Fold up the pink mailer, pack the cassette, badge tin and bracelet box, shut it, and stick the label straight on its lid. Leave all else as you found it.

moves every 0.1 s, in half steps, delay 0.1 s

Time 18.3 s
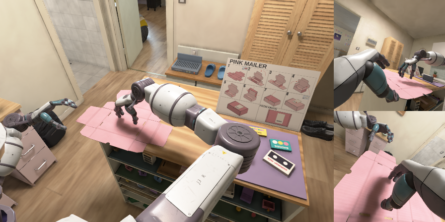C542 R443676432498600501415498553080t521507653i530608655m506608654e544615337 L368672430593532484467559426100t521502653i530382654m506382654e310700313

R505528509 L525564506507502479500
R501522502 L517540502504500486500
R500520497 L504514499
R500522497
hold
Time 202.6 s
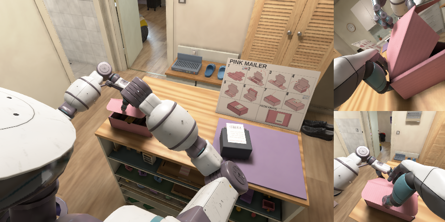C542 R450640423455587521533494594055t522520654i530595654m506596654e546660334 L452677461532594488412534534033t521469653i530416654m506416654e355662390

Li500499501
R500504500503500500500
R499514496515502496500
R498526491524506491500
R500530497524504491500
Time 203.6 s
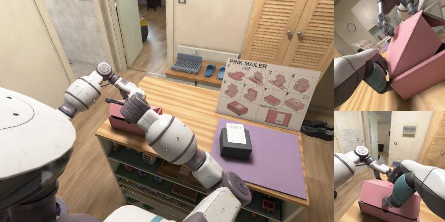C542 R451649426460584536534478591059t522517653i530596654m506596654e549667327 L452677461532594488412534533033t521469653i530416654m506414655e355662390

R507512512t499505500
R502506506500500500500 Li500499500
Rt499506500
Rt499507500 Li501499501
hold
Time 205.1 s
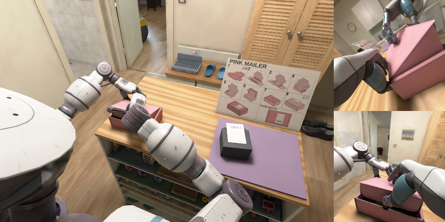C542 R451657426463582543533468589056t521520653i530596654m506598655e549672320 L452677461532594488412534533034t521469653i530415654m506414655e355662391

R497510492504500499500m500498500
Li500499501
R500502500m500495499
Rt499505499m500494499
R499502496m500493499
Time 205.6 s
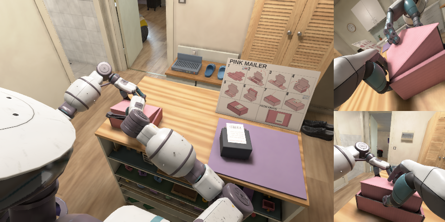C542 R451658425464582545533466588057t521520653i530596654m506600655e549673319 L452677461532594488412534533034t521469653i530415655m506414655e355662390

R495500484500500500500e503500498
R492500481494500502500m500492499e502498503
R494504489481500508500t500504500m500492499e496492514
R497506500470500511500t501498500e491486525
R500504503464500513500t501496500
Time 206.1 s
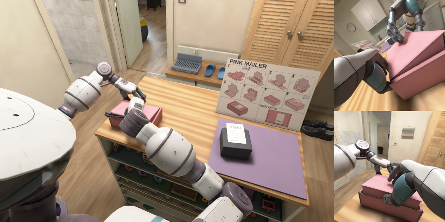C542 R450658422460584536535478591050t521524653i530596654m506594654e548672321 L452677461532594488412534534034t521469653i530415655m506414655e355662390

R501502502466500512500t501496500m500498499
R500502500470498511500m500499500
R499504496476500509500m500501500
R497508490484500505500
R494512489488500504500m500501500
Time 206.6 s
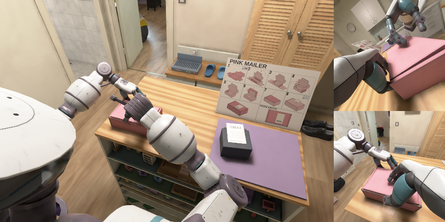C542 R449659420452587514535504594054t521521653i530596654m506594654e545670326 L452677461532594488412534534034t521469653i530415655m506414655e355662390

R494514489488500504500m500501500
R495510491491500505500m500502501
Re504498499
R500508497497500500500
Rm499500501
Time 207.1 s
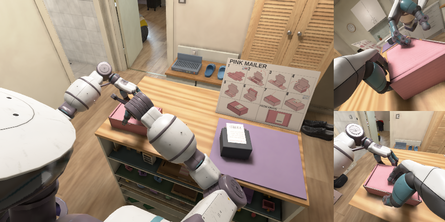C542 R448661418450586510535510593055t521520653i530596654m507596654e545670326 L452677461532594488412534534034t521469653i530415655m506414655e355662390

hold
R506500501t500503501i500497501m499498501 L491492507t500497500i500504500m500504500
R522482503t500501500i500499500m499500500 L472470519501500504500i500503499m500502499
R538466506t501510499i500494499m499497499 L455448527503500508500t501489498i500508498m500504499
R541456506t501520497i500488498m500493499 L445432528504500512500t502481495i500512497m500506498
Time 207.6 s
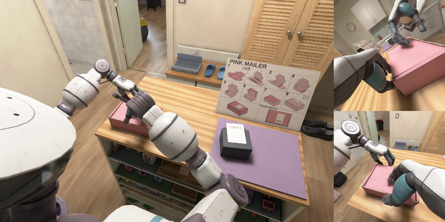C542 R453657419450586509535510593050t522524653i530593654m506595654e548668327 L446671464530595489411532534026t522464653i530419654m506417654e353658393

R551458503496498495500t501523496i500486498m500492499 L440426524506500513500t500500501i500500501m500502501
R577456501489494489500t499494501i500503501m500500501 L439422525506500513500t500501501i500499501m500501500
R596458498482490481500t499487503i500507502m500501501e554430511 L452430504505500516500t499510503i500494502m500498501
R603460498480488478500t499484503i500509502m500503501e554422511 L480444462507498522500
R603460498478488479500i500503500e549426510 L501456428508500527500
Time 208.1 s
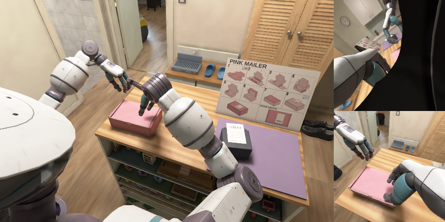C542 R474646419461592497531517594043t521527653i530590655m506591654e559654328 L433653466515599495408516535023t522463653i530420655m506420654e346646397

R602458496480488480500e555414505 L507460415509500528500
R599458496480488478500e572382497 L505466432507500522500
R600458498480490478500e572370491 L504482466
R603462498480490478500e562376485
R601468499480490478500e550384483
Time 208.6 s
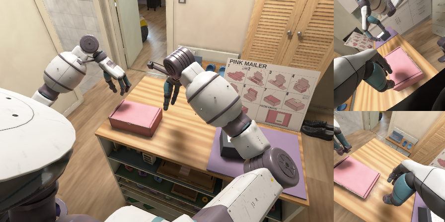C542 R502636416481595475525529592047t521524654i530591654m506591654e576625327 L434646452500600501406499535024t522464654i530420655m506419655e342643396

R604470500481490482500e541402478
R609480496481492492500e532438472
R610488495482492499500e533446464
R612498496481494502500e528454468 L502500499
R613500498482496504500
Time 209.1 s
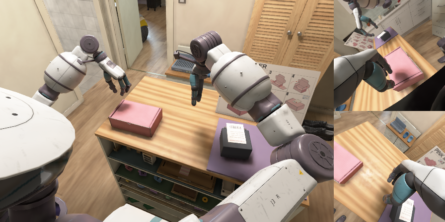C542 R532631415490590457521544588047t521524654i530592654m506591654e585606319 L434646452500600500406500535024t522464654i530420655m506419655e342643396

R612500496482496504500
R610502495482494504500e512478483
R610502495481494502500e510458487
R609506496481494502500e503466498
R601520499480494503500e495484509
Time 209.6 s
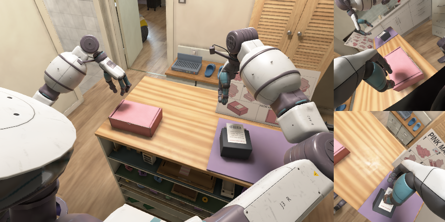C542 R562631413489581442514559579047t521524654i530592654m506591654e588599316 L434646452500600500406500535024t522464654i530420655m506419655e342643396

R579540504480496503500e489484519
R547556508481498502500e486488524
R521562511483498501500
R506572511483498501500
R501570512484500500500
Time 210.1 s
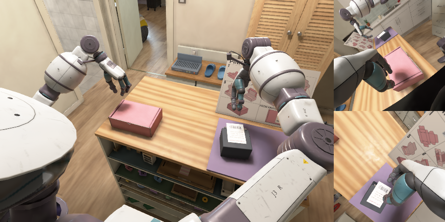C542 R574646414488568428510573567047t521524654i530592654m506591654e583600323 L434646452500600500406500535024t522464654i530420655m506419655e342643396

R500572510486500501500
R501558507488500501500
R500530503
hold
hold
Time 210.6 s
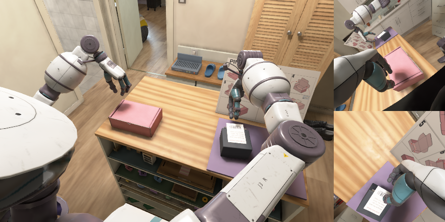C542 R574657415487562422510579561047t521524654i530592654m506591655e578605329 L434646453500600500406500535024t522464654i530420655m506419655e342643396

hold
hold
hold
hold
hold
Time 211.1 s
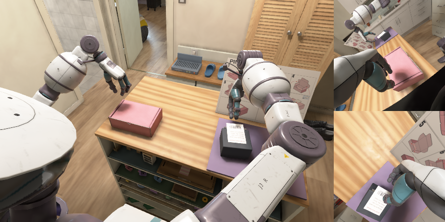C542 R574657415487562422510579561047t521524654i530592654m506591655e579605329 L434646452500600500406500535024t522464654i530420655m506419655e342643396

R499508488t500504500i500499500m500499500 L500500500
R497516477t500507500i500496500m500495500
R498520471t500507500
R496518472t500506500i500496500m500495500e519504475
R496518472t500505500i500496500m500495500
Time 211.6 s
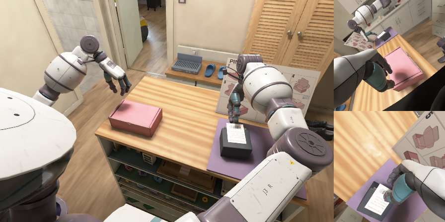C542 R574661410488562422510579561035t521531654i530587654m506586655e582607323 L434646452500600500406500535024t522464654i530420655m506419655e342643396

R496518475t500505500i500496500m500495500
R498512484t500505500i500496500m500495500
Rt500505500i500496500m500495500
Rt500505500i500496500m500495500
Rt500505500i500496500m500495500
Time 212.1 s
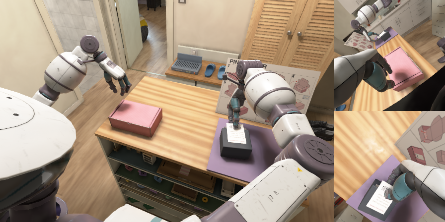C542 R573663406487562423510578561020t522539654i530581654m506578655e585608320 L434646452500600500406500535024t522464654i530420655m506419655e342643396

Rt500505500i500496500m500495500
Rt500505500i500495500m500495500
Rt500506500i500495500m500495500
Rt500506500i500495500m500495500
Rt500506500i500495500m500495500
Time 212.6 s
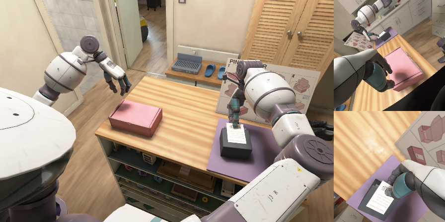C542 R573663406487562423510579561005t522547654i530574655m506571655e585608320 L434646452500600500406500535024t522464654i530420655m506419655e342643396

Rt500501499i500495500m500494500
Ri500495500m500500499
Ri500495500
Rm500498499
Rt500506499i500498499m500496500
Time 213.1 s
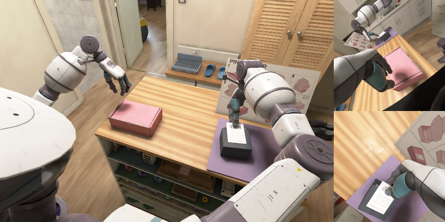C542 R573663406487562422510579561002t522546653i530568655m506569654e585608320 L434646452500600500406500535024t522464654i530420655m506419655e342643396

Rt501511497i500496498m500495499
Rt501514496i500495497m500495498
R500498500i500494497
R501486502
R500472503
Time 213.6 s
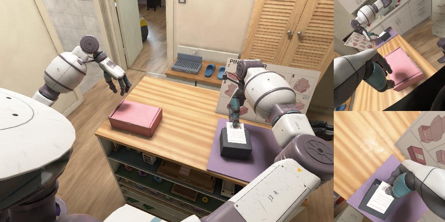C542 R573662406487562422510579561000t522549653i530566654m506566654e585608320 L434646452500600500406500535024t522464654i530420655m506419655e342643396

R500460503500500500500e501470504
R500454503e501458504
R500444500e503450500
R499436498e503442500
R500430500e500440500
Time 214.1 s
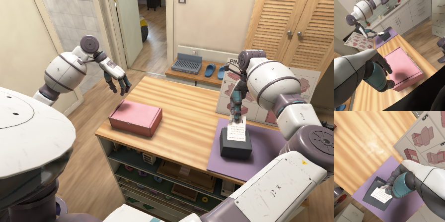C542 R573648406488562422510579561000t522550653i530567654m506566654e585596320 L434646452500600500406500535024t522464654i530420655m506419655e342643396

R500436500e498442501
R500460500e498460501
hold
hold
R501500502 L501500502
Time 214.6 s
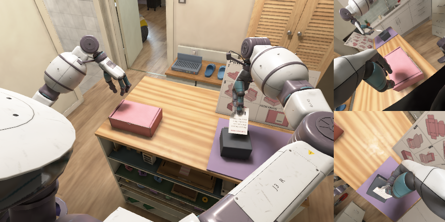C542 R573639406487562422510579561000t522550653i530567654m506566654e585588320 L434646452500600500406500535024t522464654i530420655m506419655e342643396

R494498502500496500500
R461496505497474500500e485480520
R425492511493452498500t500510497m501495498e470464536
R406488516492442496500e460458549
R403492516493440498500e459460548
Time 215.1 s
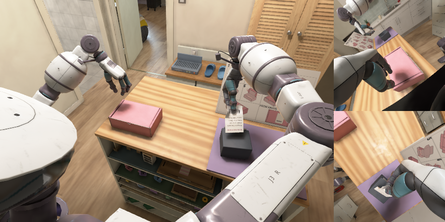C542 R561638408512558420493581558000t522550653i530567654m506566654e580582327 L434646452500600500406500535024t522464654i530420655m506419655e342643396

R406490513494440499500e456450545
R409492508493440498500e455454540
R409492508493440498500e454464542
R408496509495442497500
R407502507496442495500
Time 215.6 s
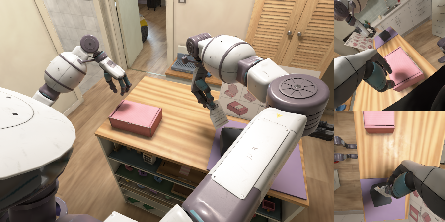C542 R538636411556553436466585541000t522550653i530567654m506566654e567572338 L434646452500600500406500535024t522464654i530420655m506419655e342643396

R409500508496442495500
R413504505496442495500e459484532
R413508502498442494500
R413508502498442494500
R413508503498440494500
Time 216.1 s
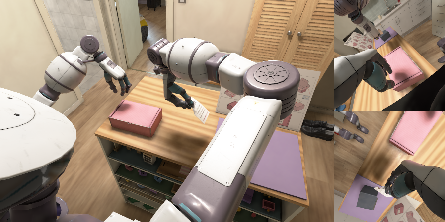C542 R515637414584547475455588516000t522550653i530567654m506566654e556569347 L434646453500600500406500535024t522464654i530420655m506419655e342643397

R414508504499440493500e458486528
R416510503499442493500e455486527
R417510502498442494500e459490525
R420514502498440494500e463492521
R421514503501440494500
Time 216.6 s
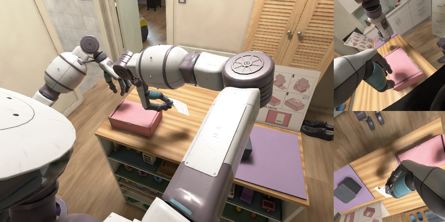C542 R492639418588541524460591490000t522550653i530567654m506566654e545566354 L434646453500600500406500535024t522464654i530420655m506419655e342643396

R423520502502440493500
R423524502503440495500e481518518
R424524504505440496500e484518515
R425526505506440495500
R425524505506440495500
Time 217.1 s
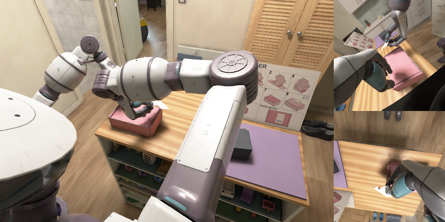C542 R470645421563535569476594475000t522550653i530567654m506566654e539568358 L434646453500600500406500535024t522464654i530420655m506419655e342643397

R425526505505440496500
R431524506505444496500
R458516505503464498500
Ri500495499m500495497
hold
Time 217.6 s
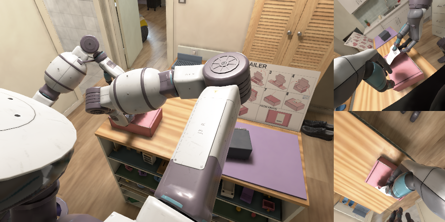C542 R455650423533531589489595471000t522550653i530567654m506565654e537570360 L434646453500600500406500535024t522464654i530420655m506419655e342643397

R502500499
hold
hold
R506510508496500488500 L527506486501500502500e508498501
R511520514491498479500 L555512472501500504500
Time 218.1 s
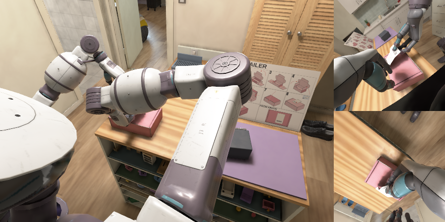C542 R456651423534531589492595470000t522550653i530567654m506565654e536570360 L436647451500600500406500535025t522464654i530420655m506419655e343643397

R509524511495498484500 L565516466502500506500
R505526503498500494500 L564516468
R503512500 L562516469502500503500
L556520471
R499500498 L544526478501500502500
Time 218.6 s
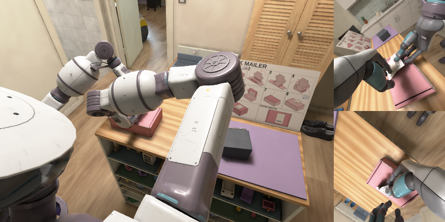C542 R457655424536531588499595467000t522550653i530567654m506565654e533571362 L452651443495600502407495535025t522464654i530420655m506419655e352646398

L533532487
R500502503 L518532494
L506530498
R501502502 L500528500
R501502502 L500528500
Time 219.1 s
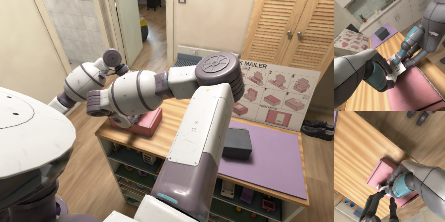C542 R457655425536531588499595467000t522550653i530567654m506565654e533571362 L457659441495600502407495535025t522464654i530419655m506419655e354650397

R501504502 L500528500
R500504503 L500526500
L500518500
Li500499500
hold
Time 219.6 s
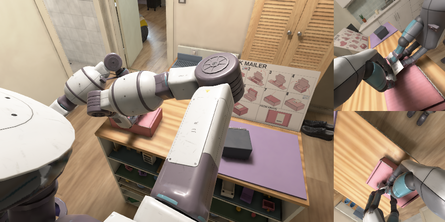C542 R457656425536531588499595468000t522550653i530567654m506565654e533572362 L457663441496600502406496535024t522464654i530421654m506420654e353652396

L498514501i500498500
R501500502t501507497i499496498m500496498 Li500498501
Rt500503499i500499499m500499499 Li500497501
Rt500499500i500501500m500501500
Lm499499501
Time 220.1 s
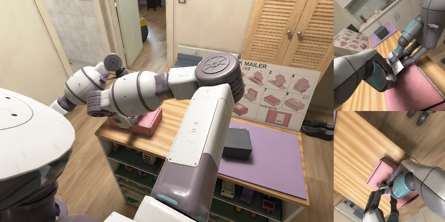C542 R457656425536531588499595468000t522549653i530568654m506566654e533572362 L457663441496600502406496535024t522464654i530421654m506420654e353652396

Rt500499500i500501500m500501500
Rt500499500i500502500m500501500 Li500497502
Rt500497500i500504500m500503500 Li500496502m500498501
Rt500493500i500509500m500508500
Rt500492500i500511500m500511500
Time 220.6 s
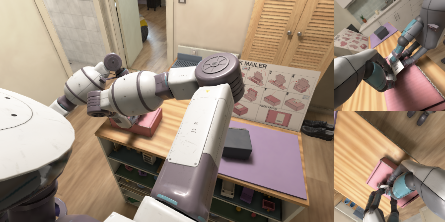C542 R457656425536530588499595468005t522545653i530572654m506570654e533572362 L457663441496600502406496535024t522464654i530421655m505419655e353652396

Ri500511501
Ri500504501m500509502 Li501495501
Ri500498500m500509502
Ri500496500m500510502
Ri500497500m500510502
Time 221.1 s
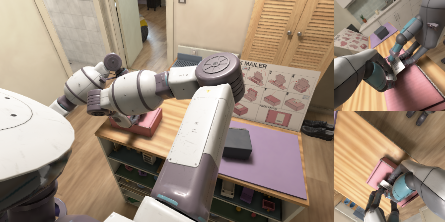C542 R457655425536531588499594467016t522540653i530578654m506574653e533571362 L457663441496600502406496535024t522464654i530420655m506419655e353652396

R500506497
R496502485m500510503 Li500495501
R489496473
R486490466m500505502 Li500494501
R485486468m500498500
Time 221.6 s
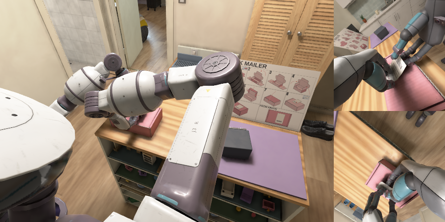C542 R455654420536531588499595467021t522540653i530577655m506584656e532570362 L457663441496600502406496535024t522464654i530420654m506419654e353652396

R491492482m500494499e492484503
Rm500494498e493490501
hold
Lm501500501
R501502502
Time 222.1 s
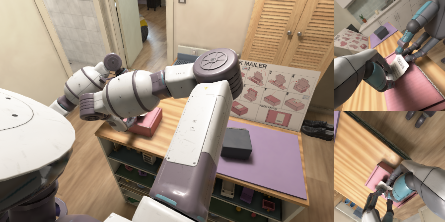C542 R454653417536530588499595468018t522539653i530577655m506578654e531568362 L457663441496600502407496535025t522464654i530420654m506419654e353652396

hold
hold
R502502503 Li500494502
hold
hold
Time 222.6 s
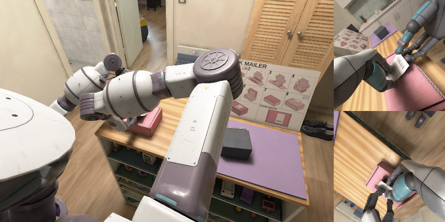C542 R454653417536530588499595468018t522539653i530577655m506578654e531568362 L457663441496600502407496535024t522465654i530420655m506420655e353652396

R500502503
Lm499499500
R512500493495494504500
R537496476489480509500
R556494464487470513500 Li500494501
